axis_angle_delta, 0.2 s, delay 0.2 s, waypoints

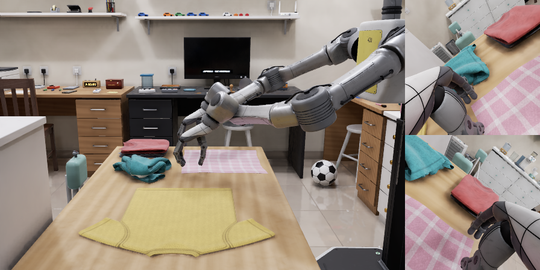R 770 -126 799, 0 0 -100, 100 1 0, 44, tips 14 21 134, 25 81 136, 6 81 136, -11 82 131. L 757 136 799, 0 0 -100, -100 -1 0, 44, tips 14 -21 134, 25 -81 135, 6 -81 136, -11 -82 131. Base. Camera 679 1485 1222, 3 -97 -24, -100 -3 0

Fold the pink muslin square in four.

right position: 0.0 0.0 -1.0; rotation: 0.19 -0.39 0.90 0.5; gripper: 4.4; thumb: 0.0 0.0 0.0; index: 0.0 0.0 0.0; middle: 0.0 0.0 0.0; ring: 0.0 0.0 0.0
left position: 0.1 0.0 -1.0; rotation: 0.48 0.06 -0.87 0.6; gripper: 4.4; thumb: 0.0 0.0 0.0; index: 0.0 0.0 0.0; middle: 0.0 0.0 0.0; ring: 0.0 -0.1 0.0
base: 0.0 -0.1 0.0
